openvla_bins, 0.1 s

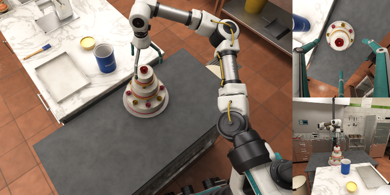R -15 -166 1129, 4 51 86, 62 66 -42, 161, tips 0 -87 200, 75 43 200, -75 43 200. Base. Camera 1258, -3 -51 -86

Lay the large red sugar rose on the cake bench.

128 127 135 128 128 128 208 128 131 128 125 127 128 131 126 128 128 128 128
